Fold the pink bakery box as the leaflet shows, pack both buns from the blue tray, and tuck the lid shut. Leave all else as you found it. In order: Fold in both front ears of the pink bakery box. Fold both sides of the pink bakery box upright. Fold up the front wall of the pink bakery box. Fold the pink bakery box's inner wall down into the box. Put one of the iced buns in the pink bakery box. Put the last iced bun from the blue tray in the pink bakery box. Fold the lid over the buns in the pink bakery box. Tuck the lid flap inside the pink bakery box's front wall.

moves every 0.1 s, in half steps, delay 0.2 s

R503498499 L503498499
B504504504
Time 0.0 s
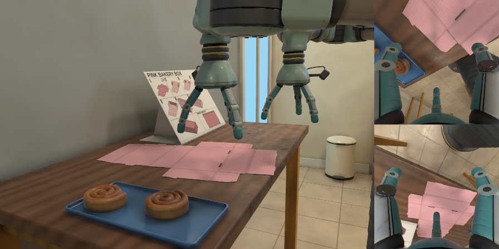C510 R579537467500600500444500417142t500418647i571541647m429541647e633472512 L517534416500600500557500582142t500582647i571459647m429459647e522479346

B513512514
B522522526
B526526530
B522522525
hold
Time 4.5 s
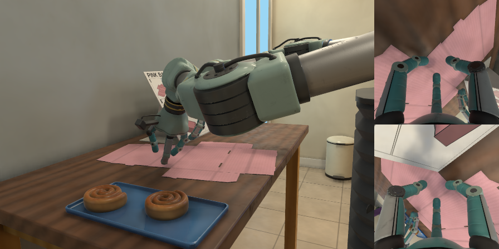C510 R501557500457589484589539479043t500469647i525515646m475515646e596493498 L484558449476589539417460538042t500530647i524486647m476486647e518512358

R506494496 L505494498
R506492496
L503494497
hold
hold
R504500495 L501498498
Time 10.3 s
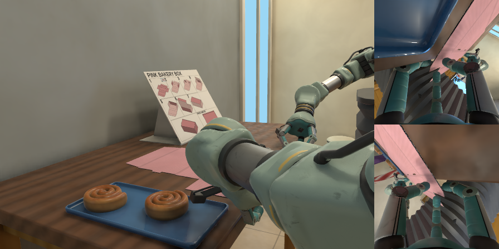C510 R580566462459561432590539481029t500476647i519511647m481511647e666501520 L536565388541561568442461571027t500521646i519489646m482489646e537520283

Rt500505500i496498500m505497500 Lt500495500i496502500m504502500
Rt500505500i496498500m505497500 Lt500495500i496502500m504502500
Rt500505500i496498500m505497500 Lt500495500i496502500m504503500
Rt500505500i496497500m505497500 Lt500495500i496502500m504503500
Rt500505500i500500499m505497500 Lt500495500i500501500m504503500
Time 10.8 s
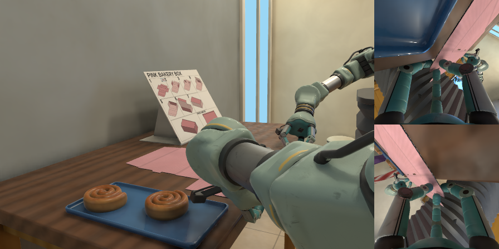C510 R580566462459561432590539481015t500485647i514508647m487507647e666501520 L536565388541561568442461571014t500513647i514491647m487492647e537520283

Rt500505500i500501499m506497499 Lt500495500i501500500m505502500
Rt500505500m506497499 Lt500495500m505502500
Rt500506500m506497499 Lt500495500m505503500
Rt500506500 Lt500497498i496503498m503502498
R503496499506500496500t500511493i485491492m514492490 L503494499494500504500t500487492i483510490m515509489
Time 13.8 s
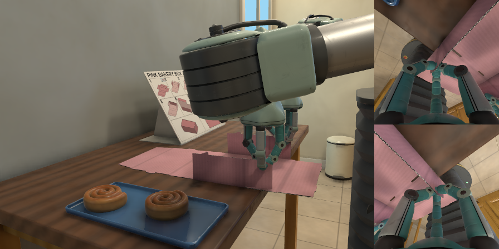C510 R568553452497600494598502479000t500494645i509504644m496503645e610473508 L541553404504600506432498573000t500505645i508495644m495496645e513503337

R464496494494624489500 L489494539496376488500
R461496495494630487500 L483494538494372489500
R461496500494632487500 L478494534492368488500e506518533
R461498506494634489500 L476496529492366488500e504506527
R464498514494632489500 L471496523492366488500e500496517
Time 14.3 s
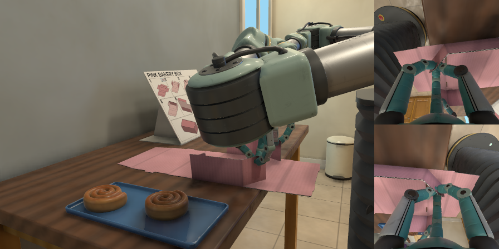C510 R561553451495599491552494415000t500494645i510504644m496503645e610479509 L538552410506599510400505501000t500505645i509495644m495496645e515511339

R468500522494632489500 L467498517494368489500e500498511
R474500528494630487500t500519487i477489483m524484479 L462500509494370489500e499498502
R479500532494628487500t500522485i474487480m527483475 L461500502494372489500e500498496
R485502533494618489500t500524483i472486477m529481472 L461502495494382489500e499498487
R491504529495598491500 L467502491495402491500t500480487i477513483m524515480e501504487
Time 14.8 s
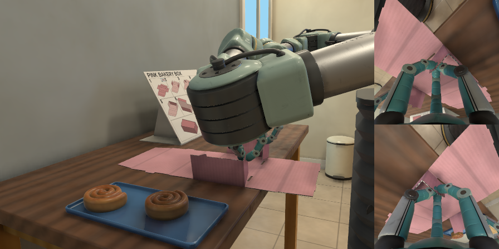C510 R554552454495599491465489407000t500494645i510504644m497504645e608485508 L532552415505599510438511422000t500505645i509495644m496496645e515511343

R496502509499538497500 L487500495497464497500t500478485i475514480m527517476
R504500489503470503500 L510498502501530503500t500480487i478513483m524515480
R515498474503412510500 L529494503508588507500t500478484i475514480m527517476
R525496469502384516500 L539494500513616510500t500479485i476514481m526516477
R530496473499378519500 L540492492518620509500t500483489i481511486m521514483
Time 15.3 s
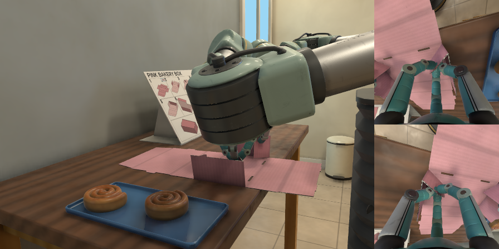C510 R552553457495599491434489426000t500495645i509504644m497504645e609489508 L528552414506599509470511405000t500505645i509495644m495496645e515511341

R532496480498386521500t500523483m528482472 L536492486518612509500t500482488i480512485m522514482
R529496488496410520500t500514489i480490485m519487482 L526492482519590507500t500490492i486508490m514509488
R524494494493434517500t500502497i491497496m505495494 L516492483516564504500t500500498i495503498m503503497
R521488502493460512500t500484501i509507502m485507501 L507488481515540500500t500516501i509494502m487493501
R517482507492476510500t500491502i504505503m491505502 L501482481513524499500t500509502i504497503m492495502
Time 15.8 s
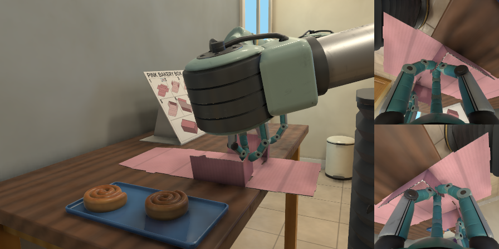C510 R557552453491598485504485401000t500494644i510504644m496503645e612486510 L534551413508598516413515453000t500506645i509495644m495497645e514507337

R514472508493488506500t500484503i512509503m485509503 L497472481510512497500t500514501i512492502m486491502
R510462508t500494501i506504501m493504501 L496462483t500505500i505497501m494496501
R509448510t500488500i510506500m488506500 L495446485t500511500i510494500m489494500
R508438512t500485500i514508500m485508500 L495438485t500516500i514492500m485492500
R507448509i512507500e511466504 L496448488
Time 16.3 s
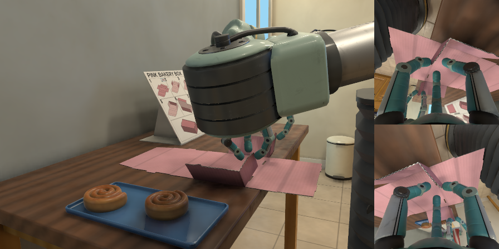C510 R560548454488597479519481404028t500477647i520511647m482511646e618485513 L534547410512597521408519467027t500522646i519489647m482489646e514506330

Re506478502 Lt500509500
R504486501 L501488496
Rm499501500
hold
hold
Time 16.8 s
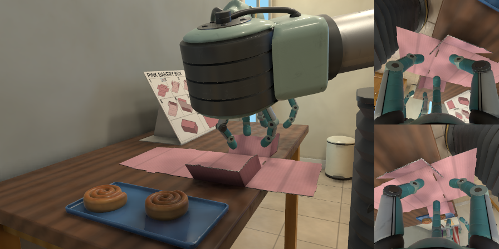C510 R560540455488597479519481404058t500463647i532519647m468518646e620480514 L533539408512597521408519467059t500538647i532481647m467482646e513501329

hold
R477500515508474497500t500496500i503502500m497502500 L480498503503496497500
R452502528516448491500 L458498507507492492500i501500500m500499500
R428504540522424487500t500491500i508505500m492505500 L435498511513488490500
R420506544525416486500t500497500i503502500m497502500 L428500512514486486500
R418506545525414486500t500491500i509505500m491505500 L428498514516486487500
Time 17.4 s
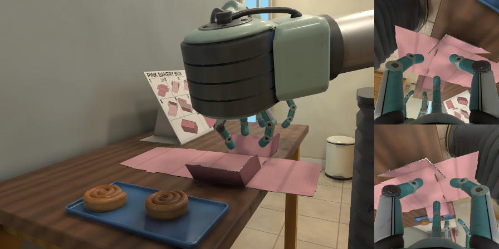C510 R558541457492598481528483406063t500460647i534520647m466520646e617478513 L531539409513597523408520466059t500538647i533481647m467481646e513501328

R417506547527414487500t500497500i503501500m496502500 L431498516514486486500t500501500m499500500
R416504548527414487500t500489500i509505500m490505500 L432496514513486488500
R416504548527416487500t500497500i503502500m497502500 L433500512513486490500
R426520546524424488500t500490500i509505500m491505500 L439510508513488490500
R441540539521436491500i507504500 L449526503509490493500
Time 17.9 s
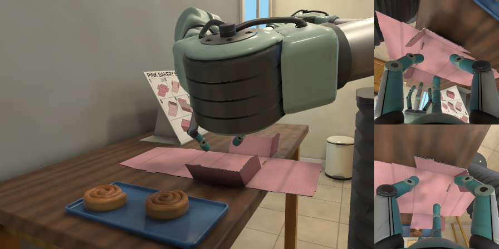C510 R542543467509600498575492434083t500450647i543525647m457525647e599470500 L517539412520592533414532460060t500538647i533481647m467481646e514504325

R464580526513456494500 L468540500
R484606513 L487552501503496499500
R490592494 L507544516
R486558475 L519528533
R479522461 L527510545
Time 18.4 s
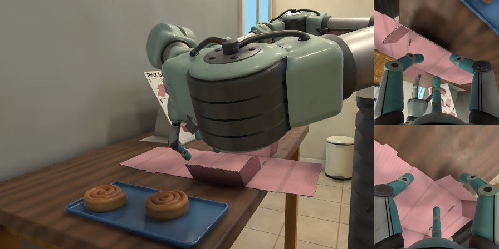C510 R530553475513598514594492468103t500440647i552530647m448530647e587473488 L507545413522589540419539457061t500539647i533481647m467481646e515508324

R479506455 L528502548
R483502457 L524500542
R485502462 L521500534
R490502472 L515500523
R493504480i493498501 L514504519
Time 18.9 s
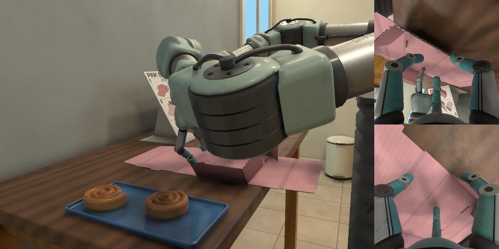C510 R527561469513598515595492469105t500440647i554531647m448530647e582479483 L511549420521589540419539456061t500539646i533481647m467481646e515511330

R496508488i488497501
R497512490i485497502 L510512508
R499514491i482496502 L507514503t500500502
R501514492i480495503 L501512492
R501514492i477494503 L479496451
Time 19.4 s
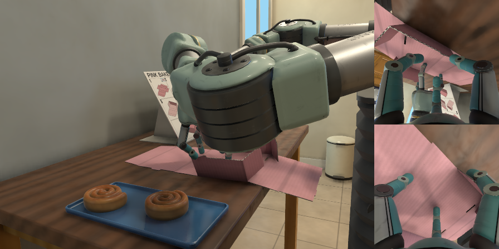C510 R525562466513598515595492469111t500440647i564533644m448530647e580480480 L512547423520590540418537456060t500538645i533481647m467481646e515510333

Ri475493502 L466484407502502494500t500502502e505494422
Ri473492502 L500480380507502492500
Ri475492501 L556486376513500490500t500501500
Ri476491502 L612502385517500490500t500500499
R505510498504500501500i479492501m506499502 L639512394517500490500
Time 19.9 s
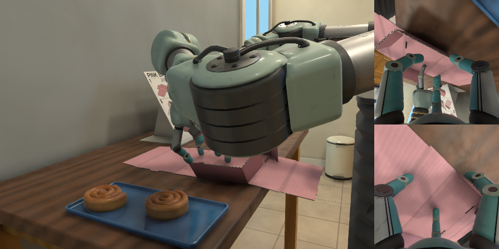C510 R525562465513598514595492469111t500440647i558533645m444531645e580481479 L508546413521589540419539457061t500539648i533481647m467481646e516510323

R504510500m508499502 L649516396517502490500
Rm509499502 L648520398520502487500
Ri484493500m511499502 L630542416532502480500e594500355
Rm512499502 L608566440545502473500e599494365
Ri485493501m513499502 L583588464558502467500
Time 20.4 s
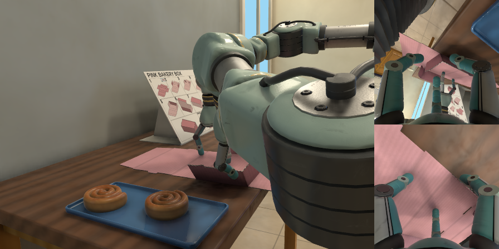C510 R525562465513598514595492469106t500440647i550530646m442531646e580481480 L533548391527582550422549462061t500539647i533481647m467481646e528516294

Ri485494501m513499502 L564600480567500462500
Rm513498502 L550608492569498461500
L536622501560496468500
Ri485494500 L526642510544496476500
Rm511497501 L522628526
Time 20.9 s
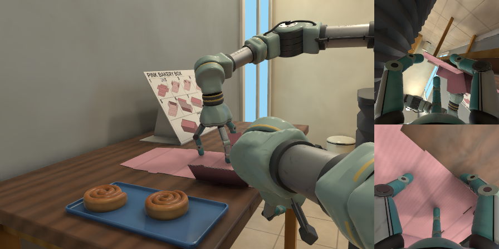C510 R525562465513598514595492469104t500440647i551530647m446532646e580481479 L551563383543550575435575487061t500539647i533481647m467481646e547520273

Ri486494500 L527588545511498494500
Rm511496501 L534538556504500500500
L535502559
Rm509496501 L525470546494500504500
Ri487495500 L511446532486500507500
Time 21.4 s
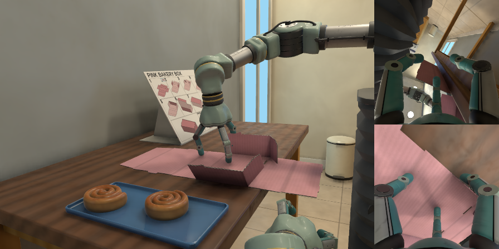C510 R525562465513598514595491469103t500440647i551530647m449532647e580481479 L557584390546529584444583502061t500539647i533481647m467481646e556541281

Rm508495501 L487418521476514516500e434452515
Rm507495501 L468400515462534526500e408448543
Ri487497500m506495501 L445388513448538544500m497497501e389436563
Rm506494502 L429386511437522566500m494496501e382414569
Rm505493502 L419396515435504588500m489496502e381404584
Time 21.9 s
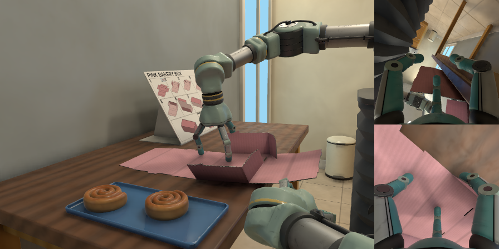C510 R525562465513598513595491470102t500440647i552527647m450532646e580481480 L558574394549540578439579498057t500539647i533481647m471483646e548536283

Ri486501501 L411412525438494607500m484495502
Ri488503500m503493502 L415436531454498600500m485496502
Ri488502501m503493502 L422460529476510577500m489497500
Ri489502501m503493502 L442478522492516546500
Rm502493502
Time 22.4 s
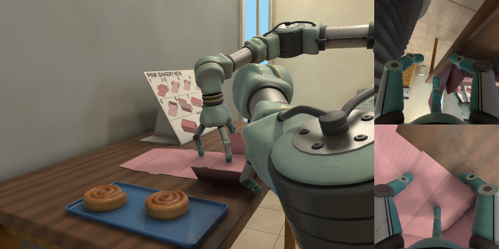C510 R525563465513598513595491470101t500440647i551527647m451531647e580482480 L542558397518586548407531481062t500539647i533481647m466479647e527520299

Ri490502500 L485496505501508509500m499502500
Rm501492501 Lt500498499i498501499m500501499
Ri491503500m501493501 L499498502t500493498i491505498m508505498
Rm501493501 Lt500488497i486508496m514509497
Ri492503500m500493501 Li487507496m514509497
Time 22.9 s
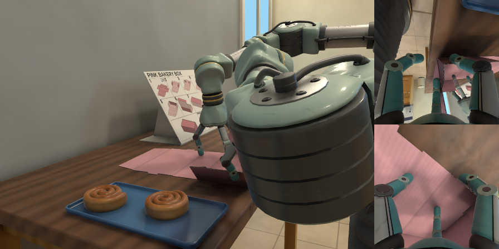C510 R525562465513598513595491470101t500440647i550529647m450530647e580482480 L534556399504589545401511487064t500538647i533481646m462478647e523516305

Ri493502499 Lt500497500i496502499m508506499
Ri494502499 L502500501t500503501i504497501m502502500
Rm500493501 L501500503t500506501i507496502m497500501
Ri495502499m499494500 Lt500506501i507496502m496499501
Lt500507502i509495503m490496503
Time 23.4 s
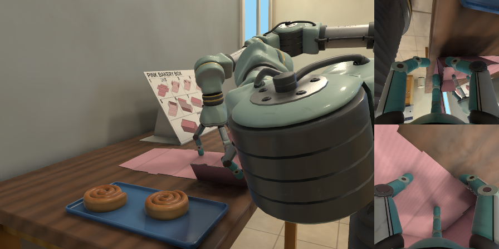C510 R525562465513598513595491470101t500440647i549530647m450530647e580482480 L534556399504589545401511487039t500529645i521488643m476485644e523516305

Ri496502500m498494501 Lm488495503
Li505497501m489496502
Rm497494501 Lm492498501
Ri496501500 L505496504501498498500
Ri497500501m496494501 L519486518501492496500
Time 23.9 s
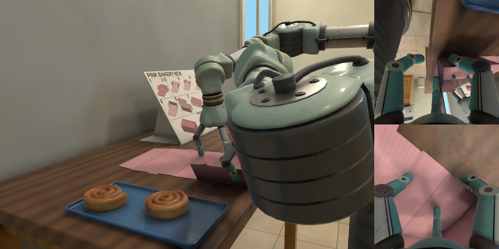C510 R525562465513598513595491470102t500440647i550531646m450530647e580482480 L534556399504589545401511487061t500538647i533481647m466479647e523516305

Rm495494501 L531474531507488488500m497501500
L528466537517500468500m498502500
Ri498499500 L515464532528514446500
Rm494495501 L497464518534526425500m500502499
L483464510534522419500t500500499
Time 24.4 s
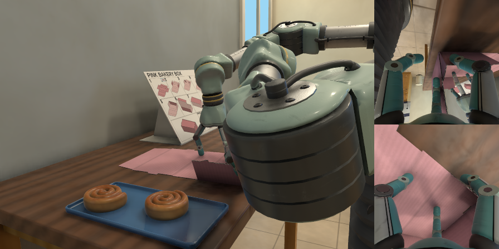C510 R525562465513598513595491470102t500440647i550531647m450530647e580482480 L538553403507588548403517484064t500539647i533481647m463479647e522517308

Ri499499500 L480470512527488431500m501502499
Rm493495500 L483478517512452453500m501502500
Ri499499500m492495500 L486492525490432483500m501501500
Rm492496500 L487500533469430507500t500499500m501501500
Ri500499500m492497500 L486508542451446526500
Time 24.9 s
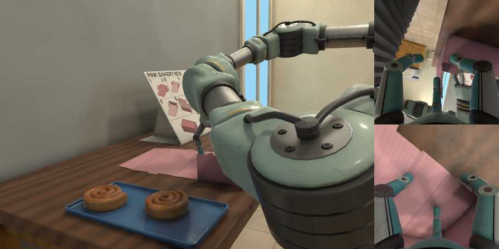C510 R525562465513598513595491470102t500440647i551531647m450529647e580482480 L537547407544564563421560494063t500539646i533481647m465481646e527524303

Rm491498500 L484516545436460537500
L483522543426480540500m497503501
Rm490499500 L484526535424492539500m496503501
Ri500499500 L489518522444500527500m497503501
Ri501500499m490499500 L494510509
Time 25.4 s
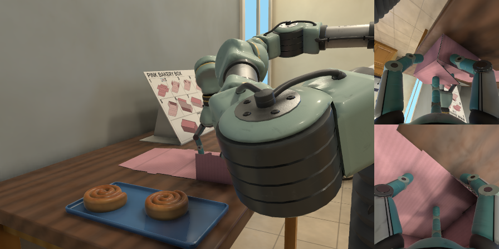C510 R525562465513598514595492470102t500440647i551530647m449528647e580482480 L533549413512586550423540450061t500539646i533481647m468480646e519517317

L498504499486500507500t500499501
Ri501500500m491499500 L501502498
L501500498m500501500
Rm490500500 Lt500499500m501501500
Lt500500499i501499500m501500500
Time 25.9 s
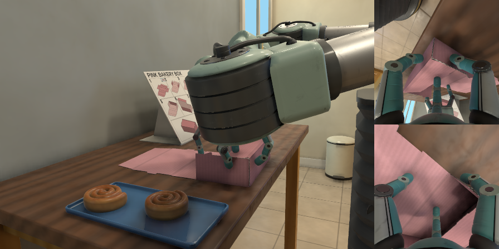C510 R525562465513598513595492469103t500440647i552530646m449529646e580482480 L531552415501596528420518443062t500539647i533481647m465481647e514509332

L499508502484506498500t500502500i502499500m500499500
Rm490501500 L498518506463510496500t500502500
L507524505451480493500
Rm489501500 L519524501452430496500
L532520495467386497500m500499500
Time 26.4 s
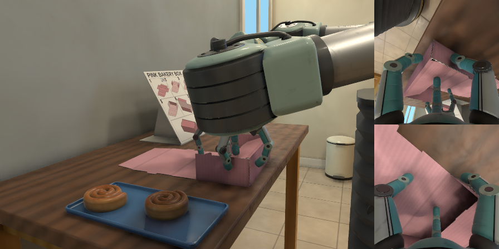C510 R525562465513598514595492469103t500440647i553530646m449529646e580481480 L531554415503598518418513444065t500540647i535480647m465480647e514507335

Rm489501500 L535520494480366501500
L530518505492372499500m501500499
L523514522498388499500t500497499i499501500m501500499
L518510531500420500500t500494500i496503500
Rm489502500 L514504529500454500500t500499499m500500501
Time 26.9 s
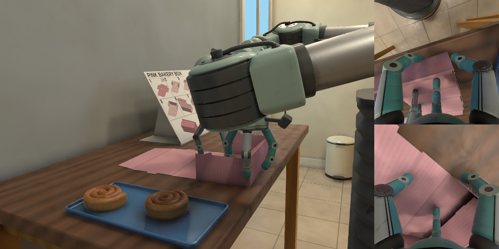C510 R525562465513598513595492469104t500440647i552530647m448529647e580481480 L536558415500600500485500401067t500542647i535480647m463478646e516510349

L510502519i496502500m500500501
L507502509500494500500t500503500i495502500
Li495502500m501500500
L504506500i496502500
Rm489502499 L505508498i495502500
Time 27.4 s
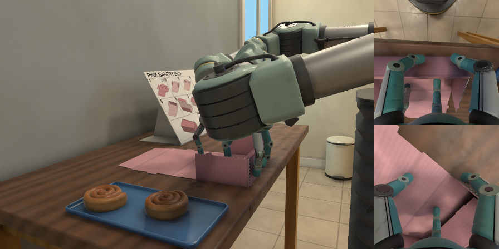C510 R525562465513598513595492469104t500440647i552530647m448530647e580481480 L538559419500600500506500400063t500540646i530483647m461479647e517513354

L508512497i495502500
L506512496i495502500
L506510496i495503500
L504508495i495503500
Rm489502499 L506508496i495503500
